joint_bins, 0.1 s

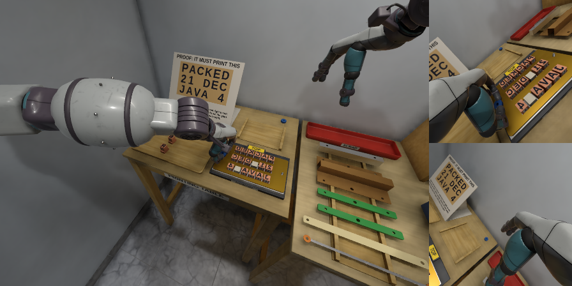R joints 88 64 -27 119 -115 95 -142, 685 -369 254, 0 0 -100, 100 0 0, 119, tips 21 -14 152, 30 130 154, 6 130 154. L joints 122 36 -101 122 52 -58 59, 631 -53 26, -1 1 -100, -78 63 1, 5, tips 26 -39 133, 28 -73 135, 9 -55 78. Torso joints 338. Base. Head -3 46. Camera 243 -4 489, 70 -3 -72, -5 -100 0

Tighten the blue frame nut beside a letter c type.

128 128 128 128 128 128 128 255 128 128 128 128 128 128 128 128 128 128 128 128 128 128 128 128 0 128 128 128 128 128 128 128 128 128 128 128 128 128 128 128
